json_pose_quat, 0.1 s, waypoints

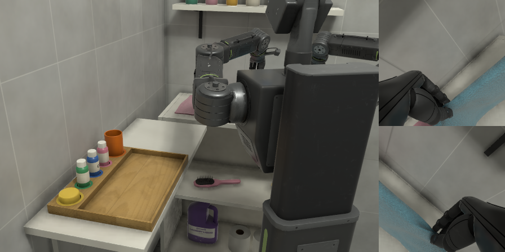R 519 -340 154, 0 1 -100, 89 -46 0, 3, tips 13 27 105, 19 42 105, 3 42 105, -11 38 102, -23 40 92. L 615 -154 156, 0 0 -100, -89 45 0, 2, tips 13 -28 105, 18 -43 106, 4 -42 106, -11 -39 102, -23 -39 92. Base. Camera -744 452 538, 90 -20 -39, -21 -98 2
{"right": {"position": [0.519, -0.340, 0.154], "rotation": [0.001, -0.853, -0.522, -0.003], "gripper": 0.003, "thumb": [0.013, 0.027, 0.105], "index": [0.019, 0.042, 0.105], "middle": [0.003, 0.042, 0.105], "ring": [-0.011, 0.038, 0.102], "little": [-0.023, 0.040, 0.092]}, "left": {"position": [0.615, -0.154, 0.156], "rotation": [0.000, -0.522, 0.853, -0.001], "gripper": 0.002, "thumb": [0.013, -0.028, 0.105], "index": [0.018, -0.043, 0.106], "middle": [0.004, -0.042, 0.106], "ring": [-0.011, -0.039, 0.102], "little": [-0.023, -0.039, 0.092]}, "base": [0.000, 0.000, 0.000]}

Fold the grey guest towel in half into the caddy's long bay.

{"right": {"position": [0.518, -0.302, 0.194], "rotation": [0.001, -0.829, -0.559, -0.001], "gripper": 0.000, "thumb": [0.014, 0.044, 0.099], "index": [0.017, 0.033, 0.101], "middle": [0.003, 0.039, 0.103], "ring": [-0.010, 0.039, 0.103]}, "left": {"position": [0.597, -0.102, 0.195], "rotation": [0.001, -0.559, 0.829, -0.001], "gripper": 0.000, "thumb": [0.014, -0.046, 0.099], "index": [0.017, -0.033, 0.102], "middle": [0.004, -0.038, 0.104], "ring": [-0.011, -0.038, 0.102]}, "base": [0.000, 0.000, -0.001]}
